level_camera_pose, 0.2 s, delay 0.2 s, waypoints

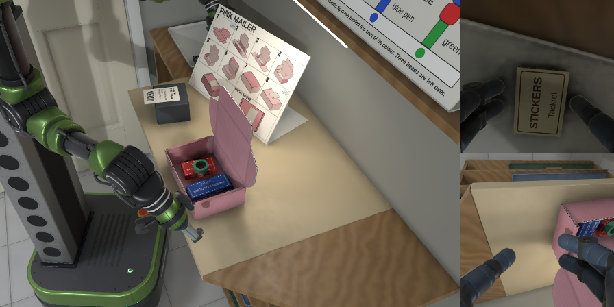R -81 829 617, 32 85 42, -52 -21 83, 43, tips 0 -31 145, 12 29 146, -12 29 146. L -32 938 1579, 12 99 7, 52 0 -85, 67, tips 0 43 146, 12 -42 147, -12 -42 147. Base. Camera 961, 1 70 71, 100 -1 0
R480707404532585542448479583043t500500500i500500500m500500500 L492734645512599507552500415067t500500500i500500500m500500500 B500500500

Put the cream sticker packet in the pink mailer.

R480707404531585542448478583043t500501499i500499499 L492735645512599507553500415044t500488500i500512500m500512500 B500501500
